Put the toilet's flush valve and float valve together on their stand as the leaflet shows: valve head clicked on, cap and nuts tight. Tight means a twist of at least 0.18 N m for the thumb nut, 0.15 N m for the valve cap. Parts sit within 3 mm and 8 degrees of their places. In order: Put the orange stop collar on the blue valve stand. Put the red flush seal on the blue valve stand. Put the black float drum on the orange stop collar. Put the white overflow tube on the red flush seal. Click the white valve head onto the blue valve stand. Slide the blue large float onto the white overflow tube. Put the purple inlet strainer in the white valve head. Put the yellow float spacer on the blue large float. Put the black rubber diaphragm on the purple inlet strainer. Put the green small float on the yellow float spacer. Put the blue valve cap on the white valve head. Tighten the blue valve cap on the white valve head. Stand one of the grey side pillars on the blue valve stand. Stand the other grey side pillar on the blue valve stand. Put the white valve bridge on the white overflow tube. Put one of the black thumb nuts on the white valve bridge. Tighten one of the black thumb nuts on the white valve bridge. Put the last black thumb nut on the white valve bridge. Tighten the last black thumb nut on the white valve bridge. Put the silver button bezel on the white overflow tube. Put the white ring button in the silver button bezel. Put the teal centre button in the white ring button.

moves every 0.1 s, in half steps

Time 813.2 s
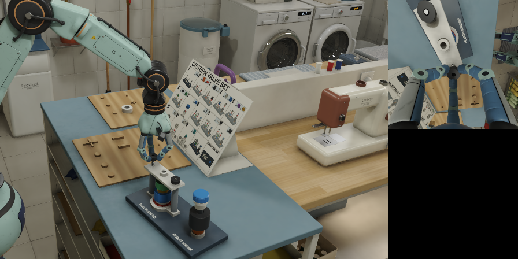C527 R481676545501600501402500521021t500483646i515510646m483510646e406570534

hold
R498504500
hold
R500504500
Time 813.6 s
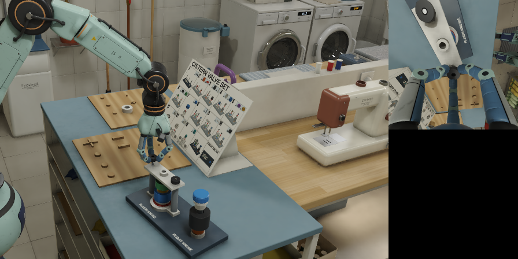C527 R480677545500600500402500521021t500483646i515510646m483510646e406571534

R502504500
R502504500
R500504500
R500504500
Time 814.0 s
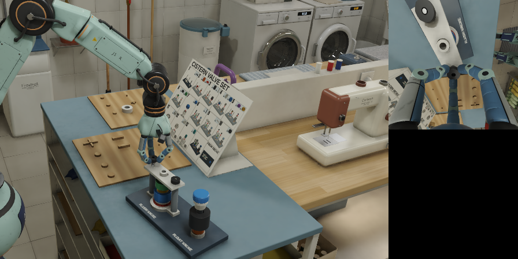C527 R480678545500600500402500521021t500483646i515510646m483510646e407571534

R500504500
R500504500
R500504500
R500504500
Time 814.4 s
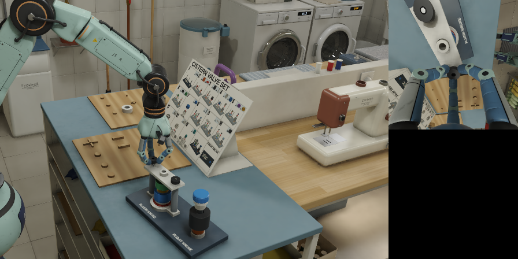C527 R480679545500600501402500521021t500483646i515509646m483510646e407571534

hold
R500504500
R500504500
R500504500
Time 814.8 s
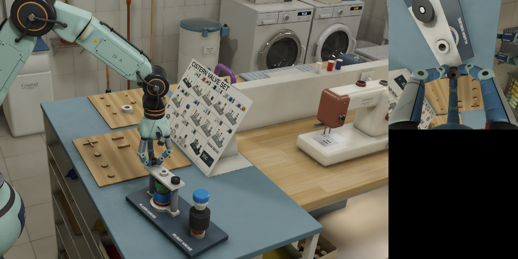C527 R481680545500600501402500521021t500483646i516509646m483510646e407571534

R500504500t499510496i488495494m515490492
R500498500
hold
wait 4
R500500500500502500500
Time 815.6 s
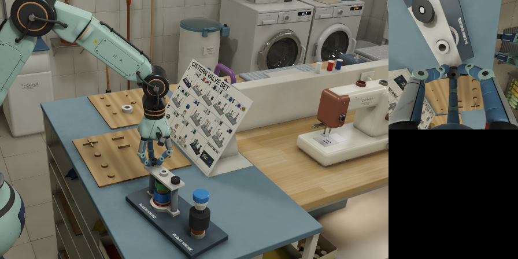C527 R481680545501600501402500521021t500483647i516509646m483510646e407571534

R502502500500508500500
R500502500500516500500
R500504500500522500500
R500504500500528502500
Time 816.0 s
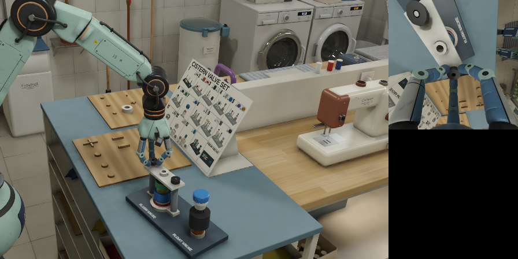C527 R481680545501600501405501531021t500483647i516509646m483511646e407571534

R500504500500534502500
R500502500500538500500
R500502500500540500500
R500504500500538500500
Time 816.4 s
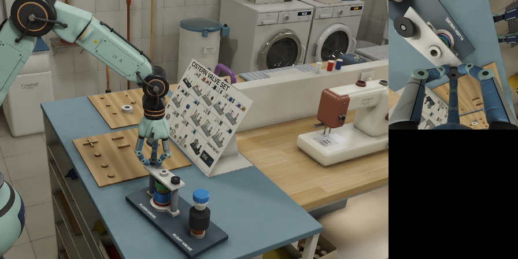C527 R480680545501600500415500552021t500483647i516509646m483511646e408571534

R500502500500538500500
R500502500500540500500t499510495i488496494m514489492
R500502500500540500500
R500502500500540500500
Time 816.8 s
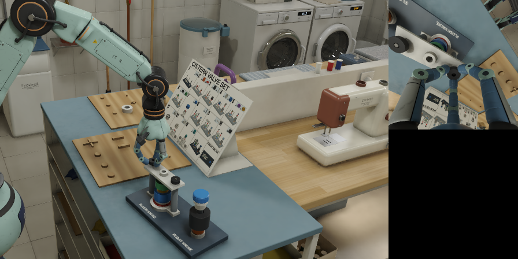C527 R480680545501600500437500578021t500483646i516510646m483511646e407571534

R500502500500538502500
R500502500500538502500t499509496i488496495
R500502500500540500500
R500502500500540500500
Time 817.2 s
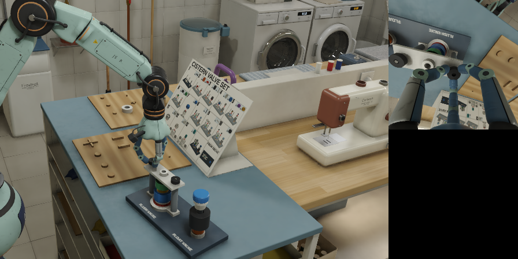C527 R480680545500600500458500591021t500483646i516510646m483510646e407571534

R500502500500540500500
R500502498500538500500
R500502498500538500500
R500502500500540500500
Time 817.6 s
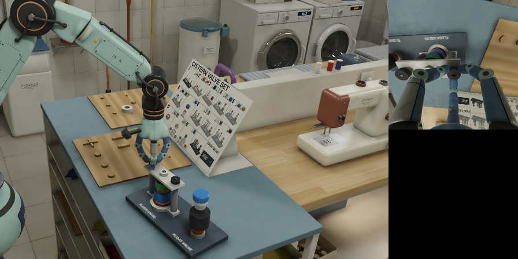C527 R480680545500600500491500600021t500484646i516510646m483511646e407571534

R500502500500540500500
R500502498500540500500
R502502498500538500500
R502502498500538500500
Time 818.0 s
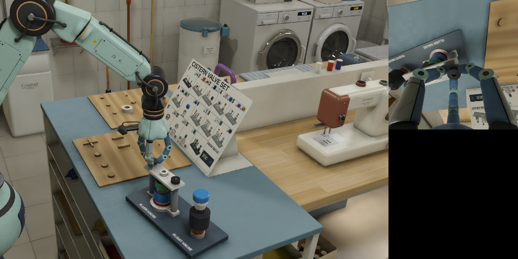C527 R480680545501600500520500598021t500483646i516510646m483511646e407571534

R500502498500540500500
R500502498500540500500
R500502498500538502500
R500502498500538500500
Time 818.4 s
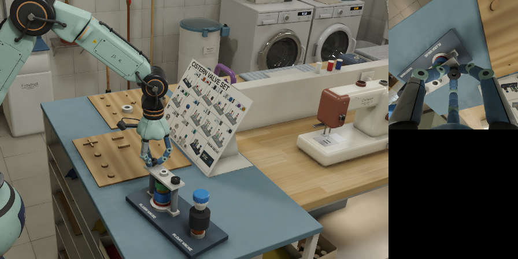C527 R480680545500600500548500588021t500484646i516510646m483511646e407571534

R500502498500538500500
R500502498500540500500
R500502498500540500500
R500502498500538500500
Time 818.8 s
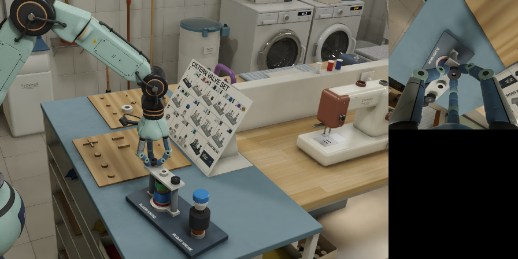C527 R480680546500600500572500570021t500484646i516510646m483511646e407571534

R500502498500538500500
R500502498500538500500
R500502498500540500500
R500502498500540500500
